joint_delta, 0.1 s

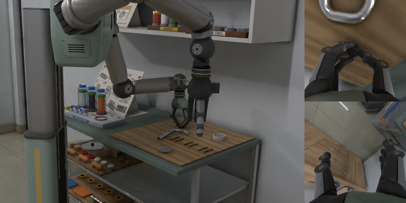R joints 116 53 -127 116 -70 7 59, 468 -301 281, 0 0 -100, 0 100 0, 126, tips 0 -75 145, 23 74 147, 0 74 147, -23 74 147. L joints 10 5 39 84 12 -93 -73, 442 515 34, 7 -3 -100, -93 36 -7, 24, tips 0 16 143, 23 -10 143, 0 -26 148, -23 -10 143. Torso joints 866. Base. Camera 372 -1407 614, -4 97 -23, 100 5 2

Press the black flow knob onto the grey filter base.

Ri500500500m500500500r500500500 L500500500500500500500485t500486494i500503500m500524492r500502500 B500500500
